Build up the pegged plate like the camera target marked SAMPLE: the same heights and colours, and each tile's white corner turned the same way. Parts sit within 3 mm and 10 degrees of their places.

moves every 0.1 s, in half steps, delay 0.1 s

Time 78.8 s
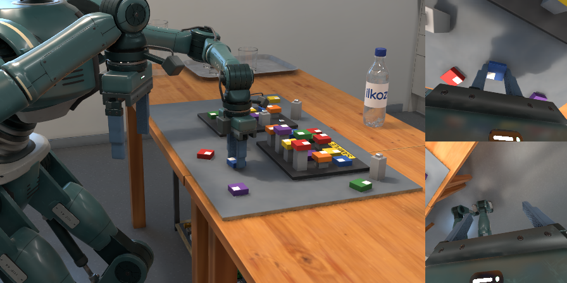C521 R466589478500600500479500402110e410567440 L515640580500600500544500410035e493581652

L496444542500472500500
L492446571500458500500
L489454594499448502500
L490466605499444502500
L491476610500442500500
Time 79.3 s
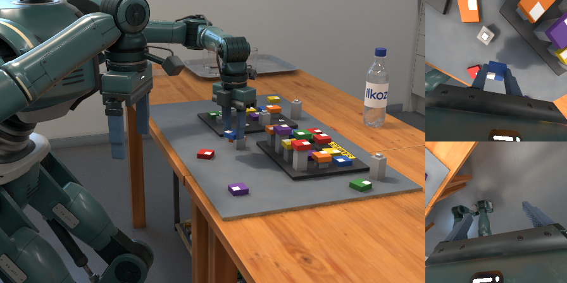C521 R466589478500600500479500402110e410567440 L513626597500600499572499431035e488575666

L490482611502442501500
L487486612501444503500
L487492612502444501500e422480577
L487498612500442500500
L487504612500442500500
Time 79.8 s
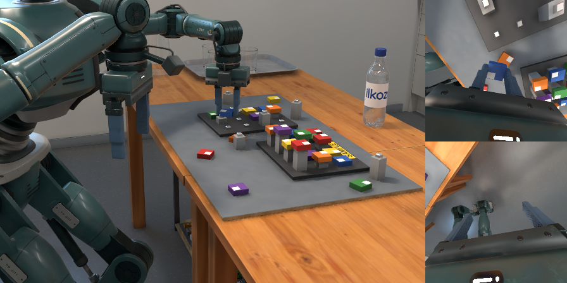C521 R466588478500600500479500402110e410567440 L510623628501600500598499479035e470571688

L486512610502440501500
L489518594502444501500
L493524576500450500500
L496526549500466500500
L497522523500482500500
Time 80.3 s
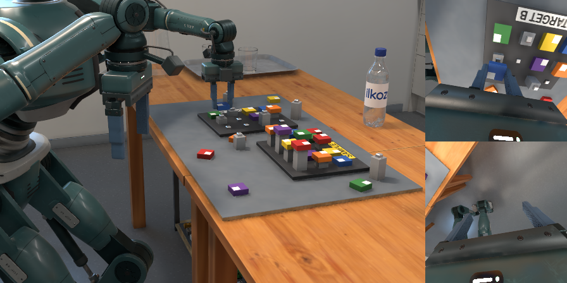C521 R466589478500600500479500402110e410567440 L507627653500600500595500530035e450568701

L499512506
hold
L500500500
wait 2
L500502500
L498506499
L498516499500502500500
